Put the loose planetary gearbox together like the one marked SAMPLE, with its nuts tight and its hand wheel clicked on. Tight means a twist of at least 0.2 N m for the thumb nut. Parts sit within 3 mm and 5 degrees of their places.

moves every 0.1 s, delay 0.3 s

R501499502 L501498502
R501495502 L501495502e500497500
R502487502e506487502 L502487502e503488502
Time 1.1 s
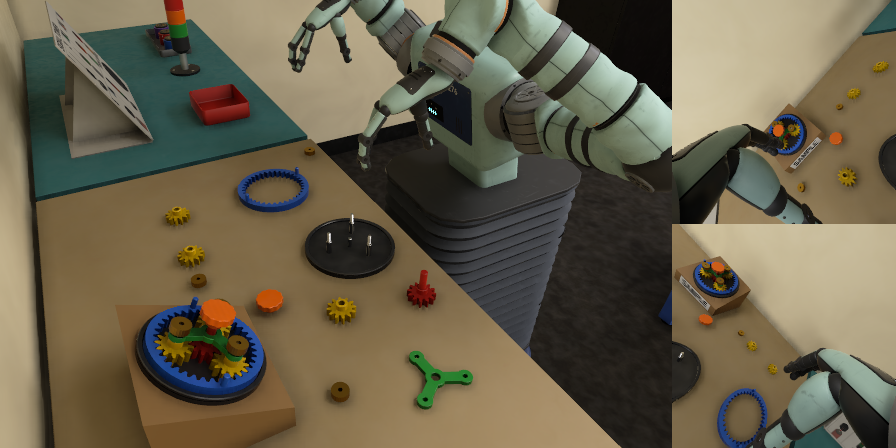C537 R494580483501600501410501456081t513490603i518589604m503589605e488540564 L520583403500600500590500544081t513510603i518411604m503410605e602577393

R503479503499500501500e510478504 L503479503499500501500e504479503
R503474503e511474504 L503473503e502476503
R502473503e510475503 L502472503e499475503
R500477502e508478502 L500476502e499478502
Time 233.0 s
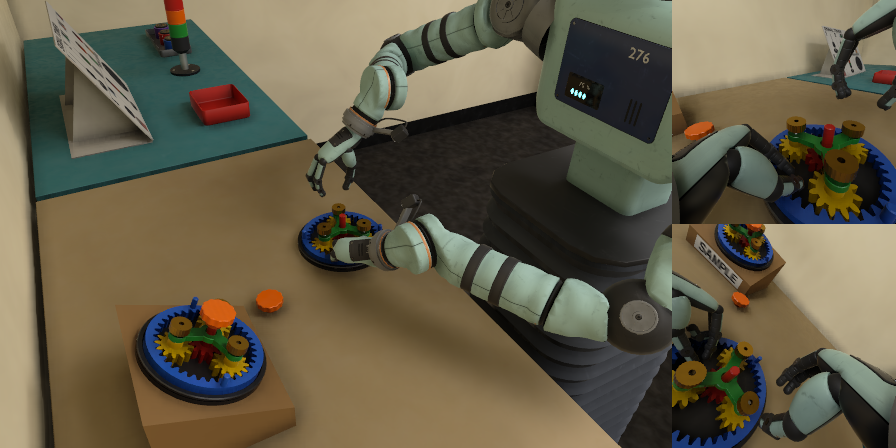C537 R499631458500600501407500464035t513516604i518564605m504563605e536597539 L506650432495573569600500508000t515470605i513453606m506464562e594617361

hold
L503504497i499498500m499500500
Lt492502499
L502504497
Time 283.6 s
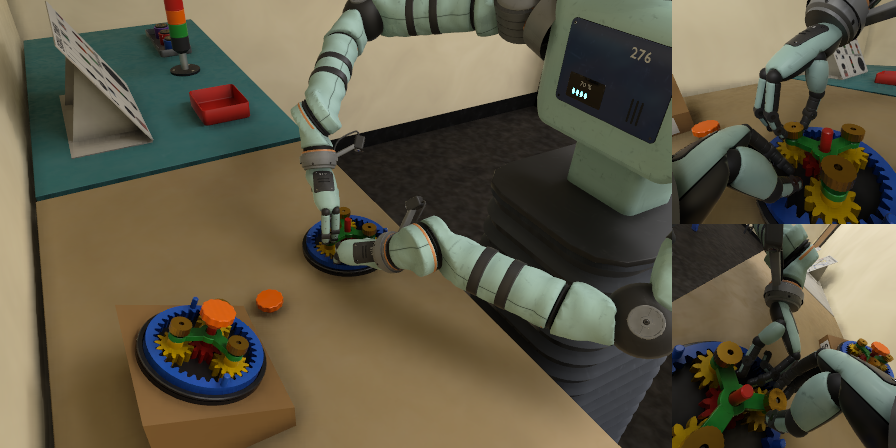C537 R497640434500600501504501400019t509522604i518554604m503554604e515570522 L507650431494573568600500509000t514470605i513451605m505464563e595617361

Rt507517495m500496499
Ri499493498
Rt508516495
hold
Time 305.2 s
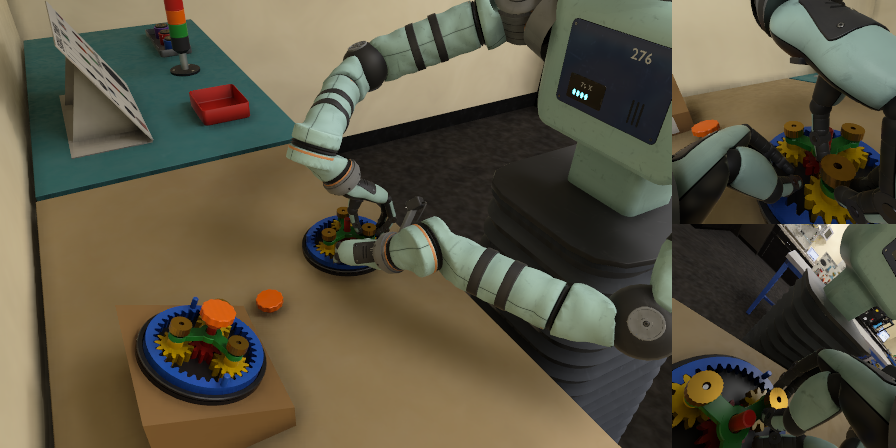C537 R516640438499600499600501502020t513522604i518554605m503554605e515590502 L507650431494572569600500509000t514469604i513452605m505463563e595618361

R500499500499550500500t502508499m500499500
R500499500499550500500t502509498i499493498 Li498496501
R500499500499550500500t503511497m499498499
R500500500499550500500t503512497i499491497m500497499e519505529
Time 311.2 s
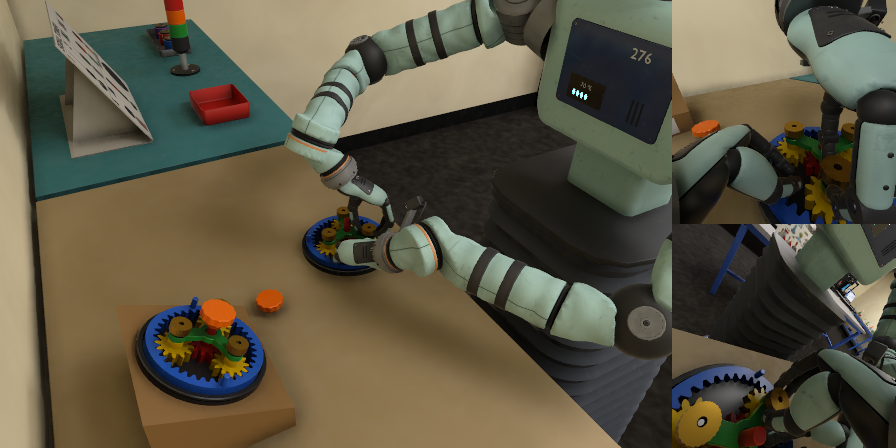C537 R516640438500600499600500501022t513521605i518556606m503555605e514587502 L507650431494572569600500509000t514470604i513452605m505463563e595618361

R500499501500538500500t501513496m500497499e509511529 Li498495501
R500499501500547500500t502514496i499491498m500496499
R500499501500550500500 Lt491506500
R500499500500551500500
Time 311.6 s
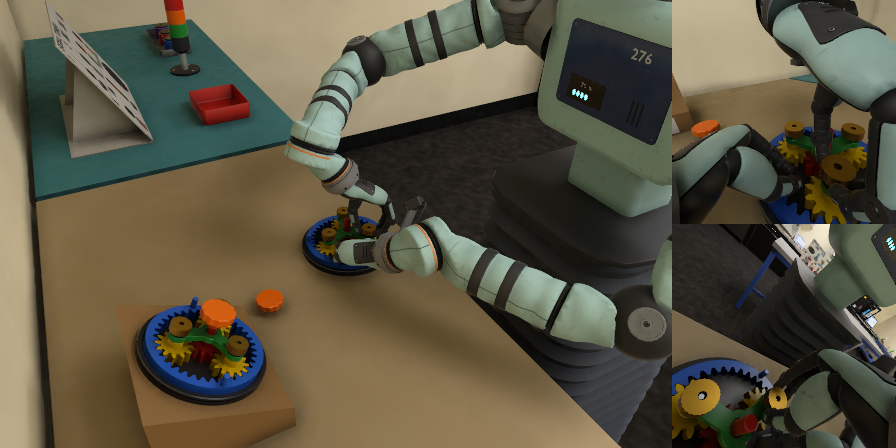C537 R516640437500600500600500494019t511522604i518555605m503553605e514587502 L507650431494572569600500509000t514469605i513451605m505463563e595618361

R500499501500551500500t504514496i499491497
R500499501500551501500 Lt491506501
R500500501499551501500
R501500501499548500500e516505523
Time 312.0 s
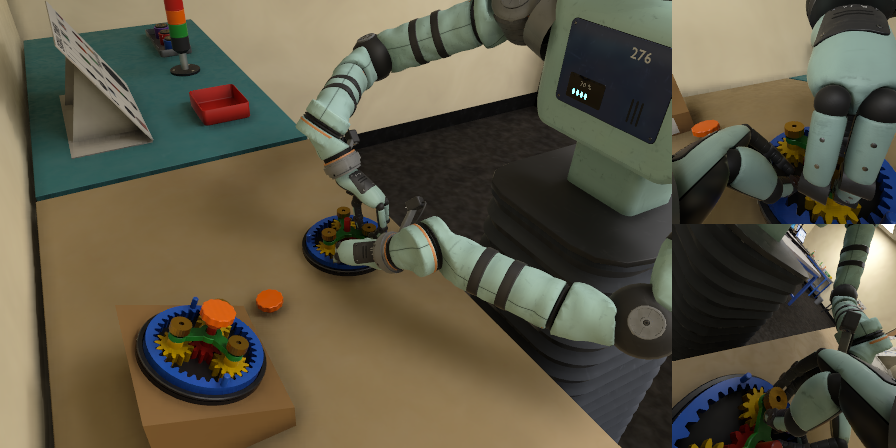C537 R515640437500600501568501426018t511523604i518555606m503552604e520591518 L507650431494573569600500509000t514470604i513452605m505463563e595618361

R501499500499545500500 Li498495502
R501500500500544500500
R501500500500545500500e514525499
R501499500499541501500t503507499i500494499m500498500
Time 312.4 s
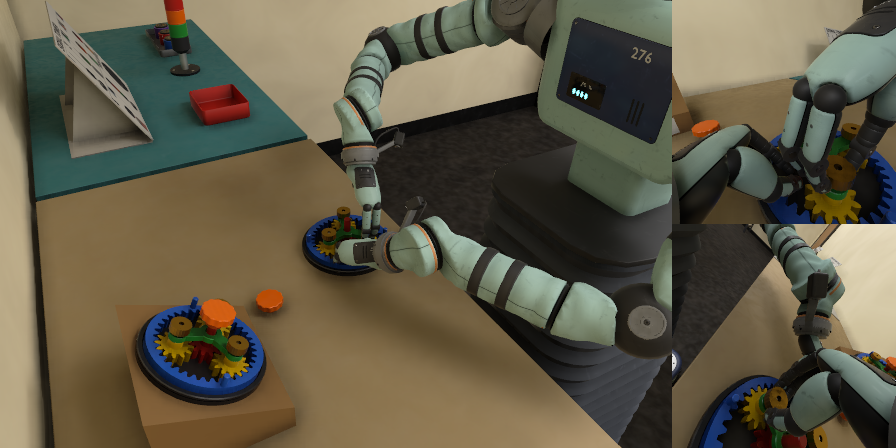C537 R515640438500600502491502400018t511523604i517555605m503553605e528592532 L507650431494572569600500509000t514469605i513452606m505463563e595618361

R501499499499533501500t500501500i500499500m500499500 Li498493501
R501499499500522501500t500499500i500501500m500501500
Rt501499500i500502500m500502500 L501509501t491506500
Rt501498500i500502500m500502500 Li498493500
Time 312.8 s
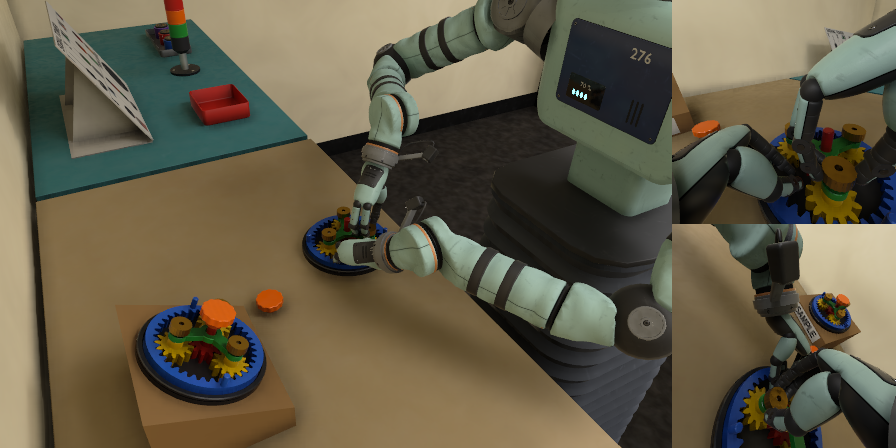C537 R515640438501600501437501422020t510522604i518555606m503553605e533602530 L507650431493573568600501509000t514470605i513453606m505463563e595618361

R500499500500501500500t501498500i500503500m500503500
Rt501494500i500506500m500509500
Rt502495500m501508500
hold
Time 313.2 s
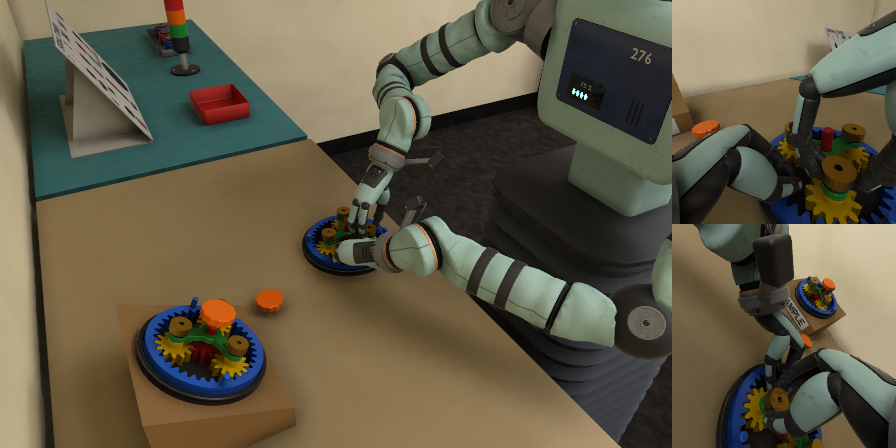C537 R515640438500600501430501428025t511520604i518558606m503556605e533604529 L507650431494573569600500509000t514470604i513451605m505463563e595618361

R500500500501494500500t501499500
R500501500501476500500
R500501500500460499500 Li498495502
R499499500500457499500
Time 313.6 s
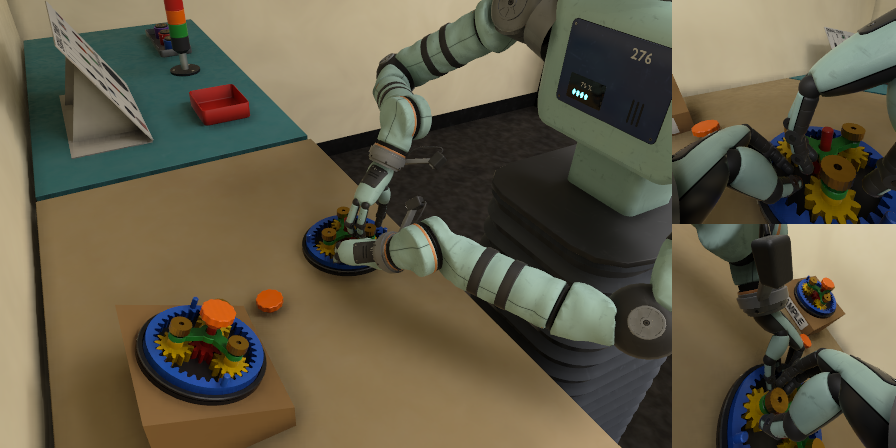C537 R515640438500600501431501428035t512515604i518563606m504563605e533604529 L507650431494573568600500509000t514469604i513451605m505463563e595618361

R498498500499458500500
R499498500499458499500e488482495
R499498500500457499500 Lt491505500
R499499500500453499500
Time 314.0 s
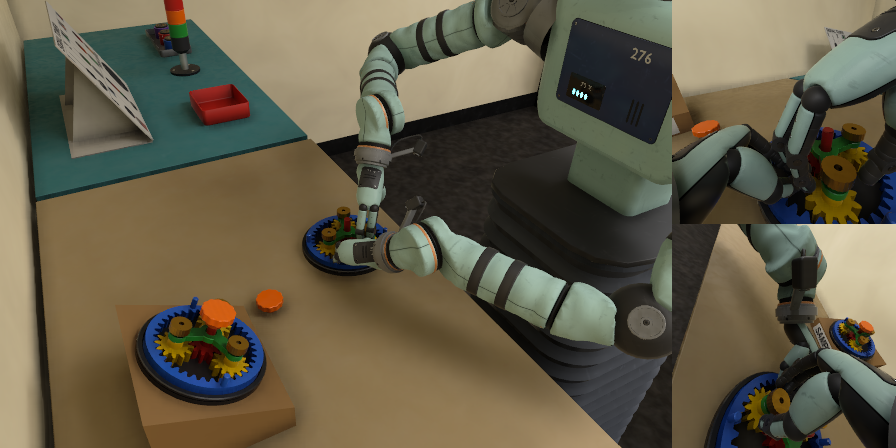C537 R515641438499600502489502401036t512515604i518563606m504564605e527591532 L507650431493573568600501509000t514470604i513452605m505463563e595618361

R500499500500450499500e485502471
R500498500500448499500
R500499500500448499500t500504500i500495500m500496500 Lt491504500i498493501
R500499500500448499500t500510500i500494500m500490500
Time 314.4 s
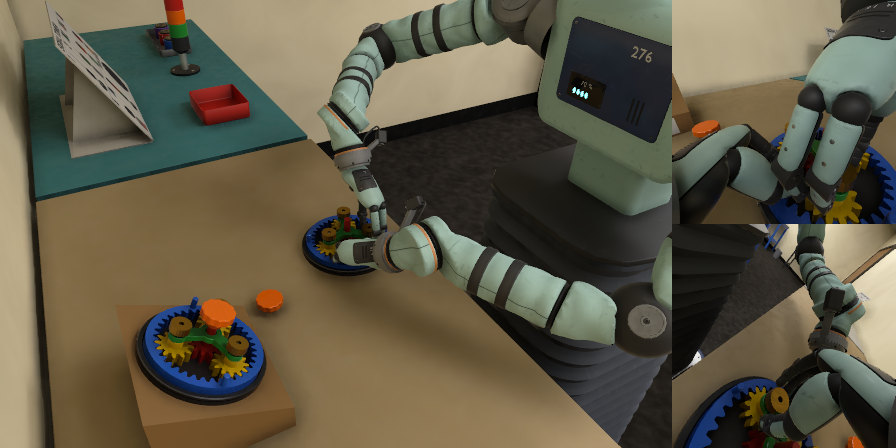C537 R515640438498600501555502417036t512515604i518563606m504564605e521589524 L507650431493573568600501509000t514470604i513452605m505463563e595618362

R500499500501448499500t500510500i500494500m500489500 Lt491503501
R500499500501448500500t500504500i500494500m500495500 Li498493502
R500498499501457500500t500501500i500498500m500500499 Li498493502
R500498499501486500500t500506498i500496498m500500499
